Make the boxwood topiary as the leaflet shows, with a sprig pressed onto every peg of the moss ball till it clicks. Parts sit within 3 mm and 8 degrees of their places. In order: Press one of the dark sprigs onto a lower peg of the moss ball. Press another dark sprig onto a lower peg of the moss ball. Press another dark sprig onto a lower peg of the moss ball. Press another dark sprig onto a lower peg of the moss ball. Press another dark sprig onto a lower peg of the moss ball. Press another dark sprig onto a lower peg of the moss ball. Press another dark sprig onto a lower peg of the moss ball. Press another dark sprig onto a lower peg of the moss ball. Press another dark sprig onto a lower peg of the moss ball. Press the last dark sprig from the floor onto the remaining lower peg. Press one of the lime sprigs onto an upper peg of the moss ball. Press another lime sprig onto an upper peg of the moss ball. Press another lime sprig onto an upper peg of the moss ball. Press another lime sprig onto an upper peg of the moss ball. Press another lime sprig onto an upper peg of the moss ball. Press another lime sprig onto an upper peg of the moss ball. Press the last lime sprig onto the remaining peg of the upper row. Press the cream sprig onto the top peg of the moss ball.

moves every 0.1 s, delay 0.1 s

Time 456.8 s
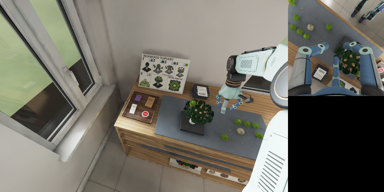C548 R613628342512597480403516518046t500469647i527516647m473516647e576528283 E515548

R530534481508499507500i501500500
R528536482507499505500t500499500m499500500
R525539484506499504500i501500500
R521541486506500503500t500499500
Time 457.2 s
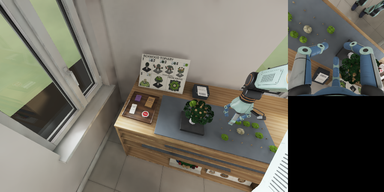C548 R625643335503600491402505517048t500468647i528516647m472516647e586531281 E515548

R518542488505500502500
R515543489504500501500
R510542492503500500500
R506537495503500500500
